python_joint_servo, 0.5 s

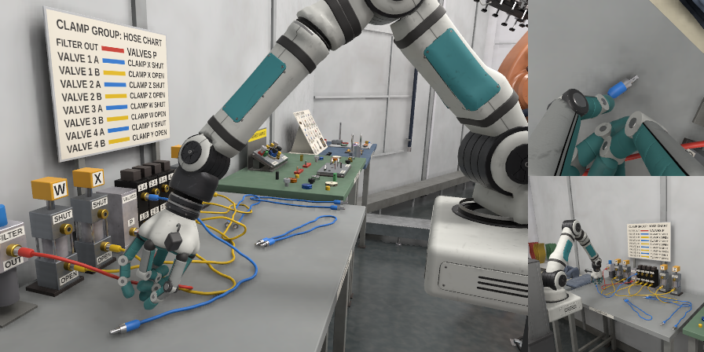R joints -26 33 105 40 23 10, 591 333 50, 24 39 -89, 93 -34 9, 24, tips 0 -17 147, -20 6 93, 16 22 146, -10 14 146, 12 4 125. Torso joints 670. Base. Camera 159 806 393, 40 -89 -22, -91 -41 1
arm.servo_j([-0.458, 0.582, 1.833, 0.699, 0.400, 0.183])
arm.gripper.move(0.024)
arm.move_thumb(0.000, -0.017, 0.147)
arm.move_index(-0.020, 0.006, 0.093)
arm.move_middle(0.016, 0.022, 0.146)
arm.move_ring(-0.010, 0.014, 0.146)
arm.move_little(0.012, 0.004, 0.125)
torso.move(0.670)
base.move(0.000, 0.000, 0.000)

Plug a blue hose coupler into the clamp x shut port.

arm.servo_j([-0.460, 0.609, 1.829, 0.737, 0.382, 0.145])
arm.move_thumb(0.000, -0.016, 0.147)
arm.move_middle(0.015, 0.021, 0.146)
arm.move_little(0.012, 0.004, 0.124)
